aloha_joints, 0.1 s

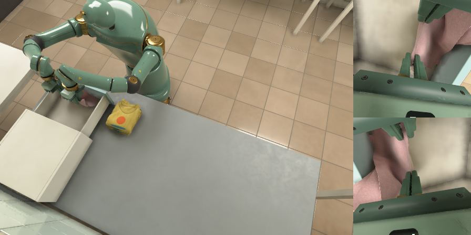R joints 126 27 -75 90 -126 119 111, 631 -93 117, 20 16 -97, 98 2 21, 2. L joints 123 8 -69 76 130 -129 24, 635 -6 116, 20 -12 -97, -98 -1 -20, 9. Torso joints 76. Base. Camera 886 690 1060, -35 -17 -92, -38 92 -2
[2.141, 0.137, -1.201, 1.334, 2.272, -2.252, 0.417, 0.08, 2.202, 0.475, -1.307, 1.562, -2.207, 2.082, 1.940, 0.02, 0.076, 0.000, 0.000, 0.000]

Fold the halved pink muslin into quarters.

[2.117, 0.119, -1.199, 1.283, 2.245, -2.251, 0.376, 0.04, 2.182, 0.462, -1.318, 1.522, -2.209, 2.064, 1.920, 0.00, 0.076, 0.000, 0.000, 0.000]
